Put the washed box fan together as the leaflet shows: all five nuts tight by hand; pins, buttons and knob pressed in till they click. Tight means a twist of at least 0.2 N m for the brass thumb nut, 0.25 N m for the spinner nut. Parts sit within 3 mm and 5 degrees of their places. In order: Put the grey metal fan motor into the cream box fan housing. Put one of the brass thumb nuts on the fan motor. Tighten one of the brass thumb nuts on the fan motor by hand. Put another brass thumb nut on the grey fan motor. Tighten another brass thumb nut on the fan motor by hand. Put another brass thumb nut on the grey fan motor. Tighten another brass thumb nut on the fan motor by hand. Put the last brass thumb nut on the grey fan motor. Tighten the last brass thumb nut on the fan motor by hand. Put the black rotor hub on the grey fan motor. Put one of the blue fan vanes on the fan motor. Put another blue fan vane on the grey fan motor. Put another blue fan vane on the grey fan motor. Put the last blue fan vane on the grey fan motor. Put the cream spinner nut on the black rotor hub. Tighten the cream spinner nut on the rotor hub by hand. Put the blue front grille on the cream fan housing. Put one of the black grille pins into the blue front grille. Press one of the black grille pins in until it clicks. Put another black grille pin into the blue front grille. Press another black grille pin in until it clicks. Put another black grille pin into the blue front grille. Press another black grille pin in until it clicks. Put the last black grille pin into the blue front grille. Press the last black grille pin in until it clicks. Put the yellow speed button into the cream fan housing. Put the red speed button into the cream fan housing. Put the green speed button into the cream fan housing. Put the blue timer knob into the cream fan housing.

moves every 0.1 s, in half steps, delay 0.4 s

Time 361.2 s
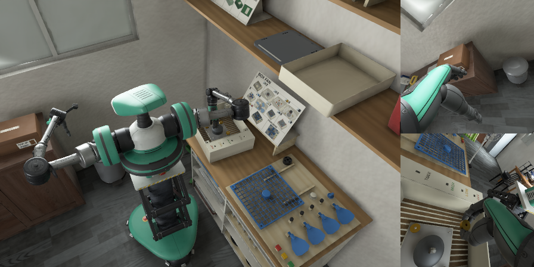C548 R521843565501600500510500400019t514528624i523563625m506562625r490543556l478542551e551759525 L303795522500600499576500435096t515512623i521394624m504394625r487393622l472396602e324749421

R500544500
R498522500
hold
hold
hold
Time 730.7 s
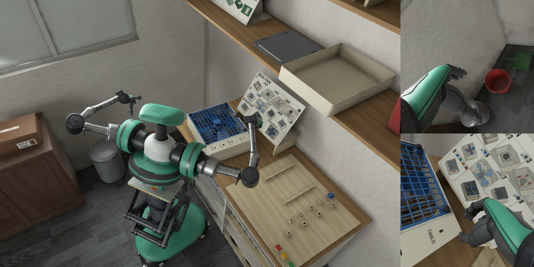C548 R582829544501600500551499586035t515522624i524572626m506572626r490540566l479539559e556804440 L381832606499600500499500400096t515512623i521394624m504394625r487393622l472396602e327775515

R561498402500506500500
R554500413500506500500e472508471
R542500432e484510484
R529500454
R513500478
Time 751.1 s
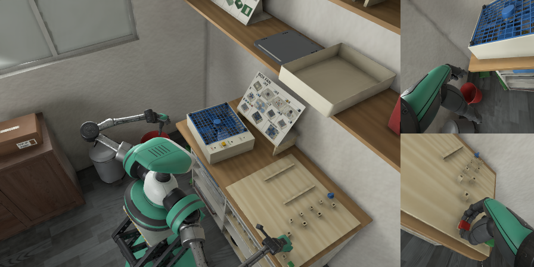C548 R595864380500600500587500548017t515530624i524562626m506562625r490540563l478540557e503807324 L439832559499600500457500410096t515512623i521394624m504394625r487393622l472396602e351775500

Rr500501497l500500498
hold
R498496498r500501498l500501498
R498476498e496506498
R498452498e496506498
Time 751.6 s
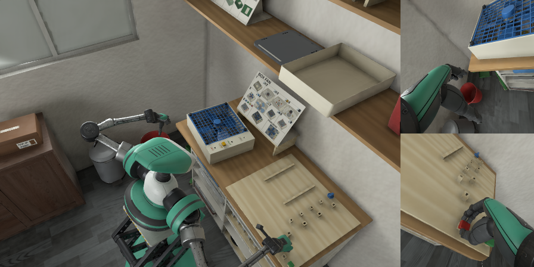C548 R595864380500600500588500548017t515530624i524562626m507562625r490540559l479540554e503807324 L439832559499600500457500410096t515512623i521394624m504394625r487393622l472396602e351775500

R498428500r499501499l500501499e500502500
R498414502e504500502
R495406513e510500503
R489406524e517498504
R475414545e525494507
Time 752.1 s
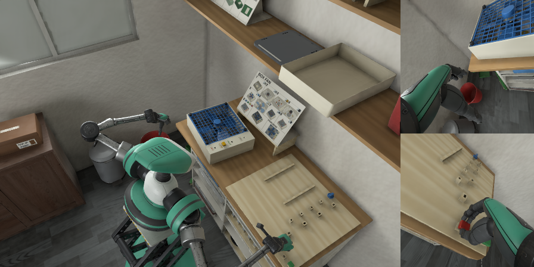C548 R595858380500600500588500548017t515530624i524561626m507562625r490541557l478541551e503808324 L439832559499600500457500410096t515512623i521394624m504394625r487393622l472396602e351775500

R464428569e529492509
R455452590498502500500e538494512
R448478605e544496515
R447490613500502500500e553490522
R446500615500502500500e564494528
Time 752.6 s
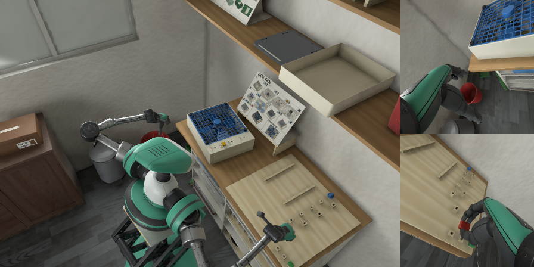C548 R590832390500600501588499548017t515530624i524561626m507562625r490542556l478542551e507807325 L439832559499600500457500410096t515512623i521394624m504394625r487393622l472396602e351775500

R444500616500502500500
R444500616502502500500
R442500616502502502500
R442500616502502502500
R444500616
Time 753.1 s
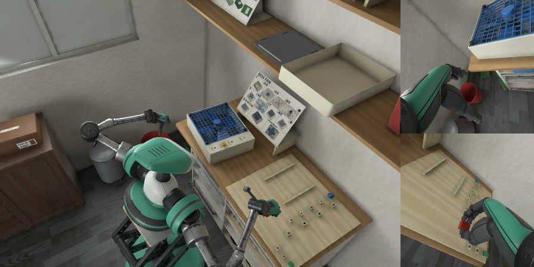C548 R577829416501600499588500547017t515530624i524561626m507562625r490542556l478542551e523805332 L439832559499600500457500410096t515512623i521394624m504394625r487393622l472396602e351775500

R444500616500502500500e587490622
R444500616500504500500
R444498616
R442500618
R442500618502502500500e526486648
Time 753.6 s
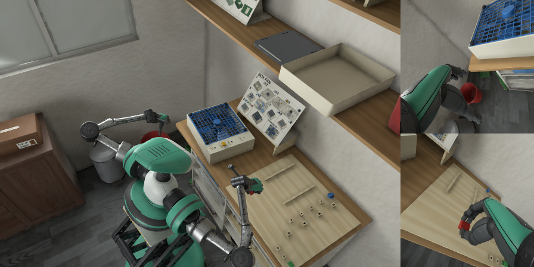C548 R560829451500600500589500545017t515530624i524561626m507562625r490542556l478542551e547804358 L439832559499600500457500410096t515512623i521394624m504394625r487393622l472396602e351775500

R442500616e509480642
R440500616e494464632
R440500616500500500500e479452625
R442498616500502502500e466452619
R442498616502502502500e456466616
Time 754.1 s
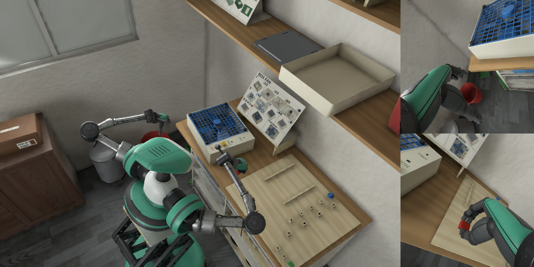C548 R544829482500600500591500542017t515530624i524561626m507562625r490542556l478542551e557800396 L439832559499600500457500410096t515512623i521394624m504394625r487393622l472396602e351775500

R441500614502502500500e447482613
R447500607502502500500e442492604
R453502594e444498585
R466510567e459504557
R481516539
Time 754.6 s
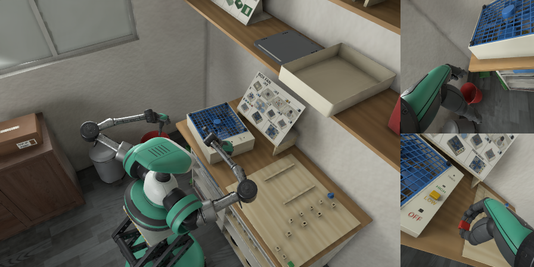C548 R530829510500600499591500541017t515530624i524561626m507562625r490542556l478542551e547790429 L439832559499600500457500410096t515512623i521394624m504394625r487393622l472396602e351775500

R494512517
hold
hold
hold
R502510500500502500500
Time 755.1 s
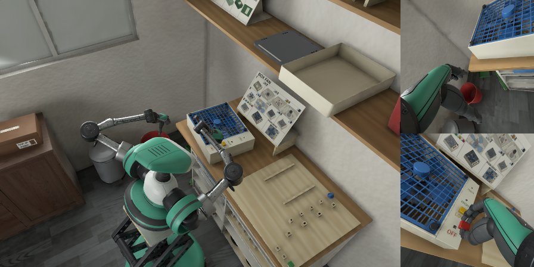C548 R520832529500600499592500540017t515530624i524561626m507562625r490542556l478542551e537791443 L439832559499600500457500410096t515512623i521394624m504394625r487393622l472396602e351775500

R504520502500504500500
R504524502500504500500
R504520502500504500500
R502512502
hold
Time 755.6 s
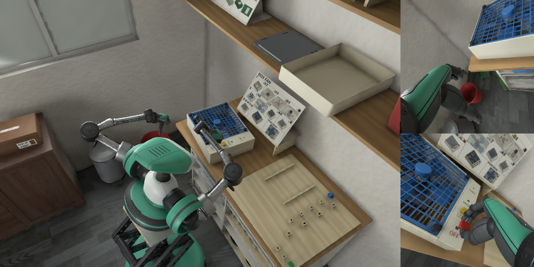C548 R521833529500600500592500539017t515530624i524561626m507562625r490542556l478542551e537792443 L439832559499600500457500410096t515512623i521394624m504394625r487393622l472396602e351775500

hold
hold
R500500500
R500504500
R500506500
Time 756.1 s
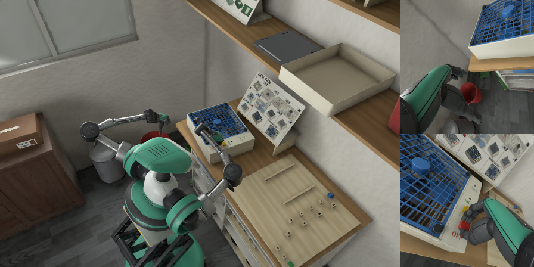C548 R521837529500600500593500537017t515530624i524561626m507562625r490542556l478542551e537794444 L439832559499600500457500410096t515512623i521394624m504394625r487393622l472396602e351775500

R500506498
R500504498
R500504500
R500504500
R500506500
R500506500
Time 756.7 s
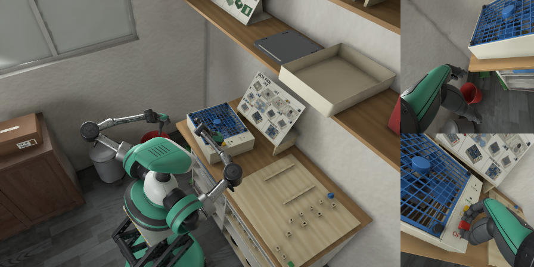C548 R522838529500600500593500537017t515530624i524561626m507562625r490542556l478542551e537794444 L439832559499600500457500410096t515512623i521394624m504394625r487393622l472396602e351775500

R500506500
R500508500
R500508500
R500506500
R500504500
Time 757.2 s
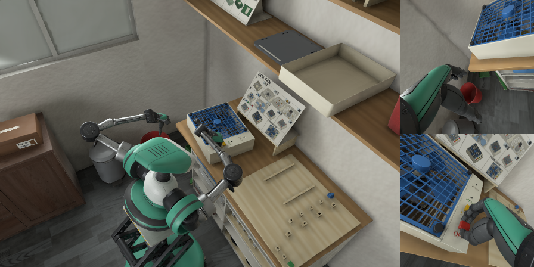C548 R522840529500600500593500537017t515529624i524561626m507562625r490542556l478542551e537795444 L439832559499600500457500410096t515512623i521394624m504394625r487393622l472396602e351775500

R500504500
R500506500
R500506500
hold
hold
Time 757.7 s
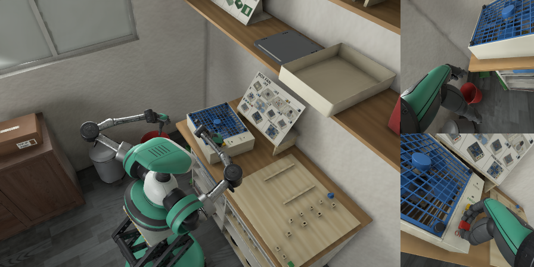C548 R521841529500600500593500537017t515529624i524561626m507562625r490542556l478542551e537796444 L439832559499600500457500410096t515512623i521394624m504394625r487393622l472396602e351775500

R500502500t501509498i499496499m500496499
R500498500t501500500i500499500m500499500
Rt500499500i500501500m500501500
Rt500499500i500502500m500502500
Rt500499500i500502500m500502500
Rt500498500i500503500m500503500
Rt500496500i500505500m500505500r500500503l501498502
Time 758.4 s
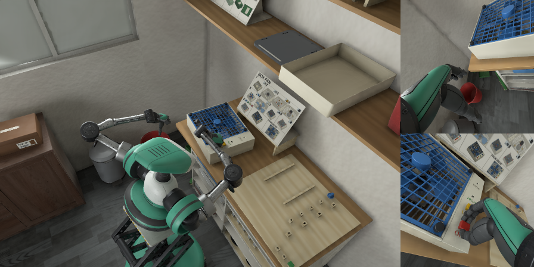C548 R522841529500600500593500537020t515527624i524562626m507563626r490542556l478542551e537796444 L439832559499600500457500410096t515512623i521394624m504394625r487393622l472396602e351775500

Rt500497500r500499504l500499503
Rt500499500r500498507l501498506
R500494498t500501500l500499504
R503478494r500500504
R508464483r500500502l500500502e508480485
R524468451r500500502e531480456
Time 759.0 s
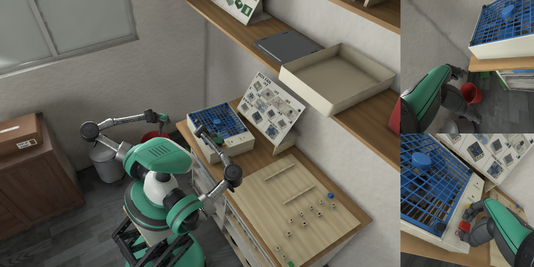C548 R521842529500600500593500537029t515524624i524568626m507569626r490541561l478540555e537796444 L439832559499600500457500410096t515512623i521394624m504394625r487393622l472396602e351775500

R538482419500498500500i500501499e551488425
R552492397l501500501
R555496389500498500500i500501500
R556502384
R555502387498496500500t500499500m499501499e539508372
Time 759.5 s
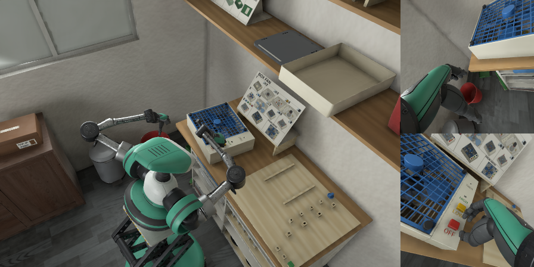C548 R528835517501600501593499538029t515525624i524569625m507569626r490540565l478540558e544792435 L439832559499600500457500410096t515512623i521394624m504394625r487393622l472396602e351775500

R555500387e525506372
R556500384498498500500m500501500l500499501e512508366
R556500384498498500500
R555500387498498500500t500499500i500501500
R555502387498498500500
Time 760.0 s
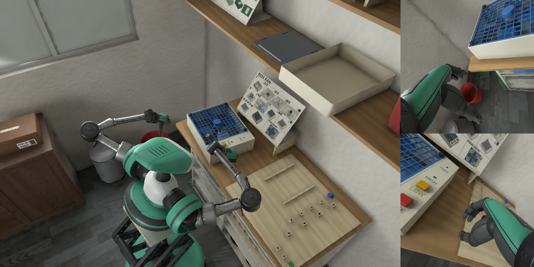C548 R543835487500600501592499540030t515524624i524569625m506570625r490540566l479540559e556795403 L439832559499600500457500410096t515512623i521394624m504394625r487393622l472396602e351775500

R555500387498498500500
R555500387498498500500
R555500387498498500500m500501500
R555500387498498500500
R555500387500498500500
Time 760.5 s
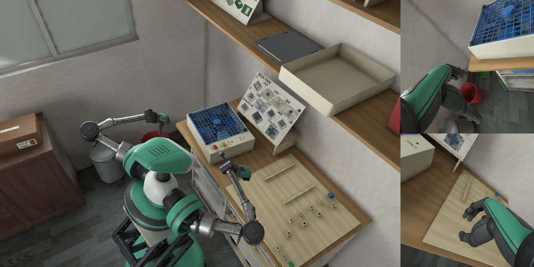C548 R558835456500600501591500542032t515523624i524570626m507570626r490540566l479539560e551801365 L439832559499600500457500410096t515512623i521394624m504394625r487393622l472396602e351775500

R555500387500498500500
R557498386t500499500i500501500e413524434
R555498387498498500500e422526451
R555500389498496500500e429524460
R555500389
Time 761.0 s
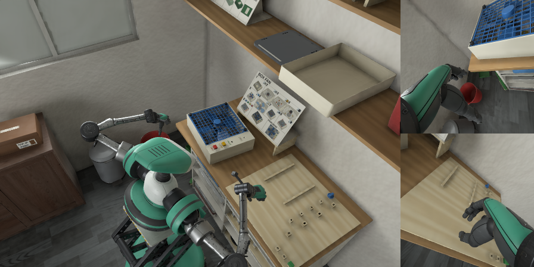C548 R573835426500600501590500544032t515523624i524570626m507571626r490540566l479539560e529806336 L439832559499600500457500410096t515512623i521394624m504394625r487393622l472396602e351775500

R555500387500498500500m500501500
R555500387500498500500
R555498389e471512489
R555498389500498498500e488512497
R555502389500496498500t501499500i500501500e494508499
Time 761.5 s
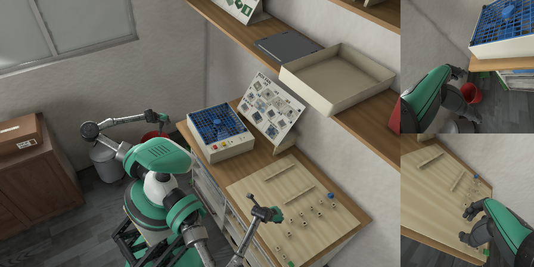C548 R587836398500600501589500546033t514523624i524571626m507571626r490540566l479539560e511811326 L439832559499600500457500410096t515512623i521394624m504394625r487393622l472396602e351775500

R550518397e498506500
R543538410498498500500t500499500
R533562438
R520574465
R506570485
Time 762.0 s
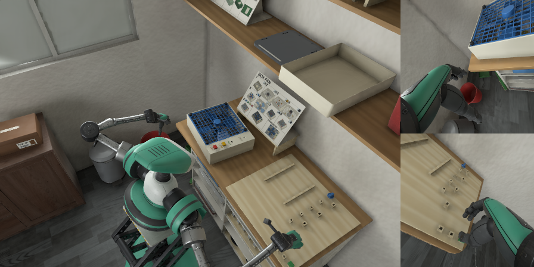C548 R602838366500600501588500548035t515522624i524572626m507572626r490540566l479539560e507813325 L439832559499600500457500410096t515512623i521394624m504394625r487393622l472396602e351775500

R502550496
R500526500
hold
hold
hold
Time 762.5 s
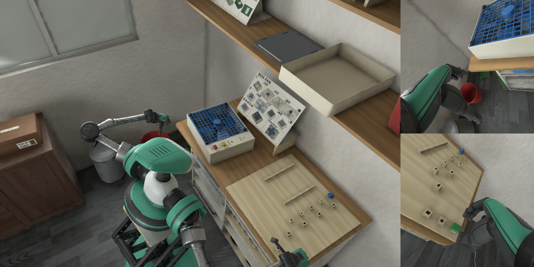C548 R606854359500600500587500549035t515522624i524572626m507572626r490540566l479539560e506814325 L439832559499600500457500410096t515512623i521394624m504394625r487393622l472396602e351775500

R502518504e500506500
R505540505e502512502
R504546503e498506500
R502542500
R500522500
hold
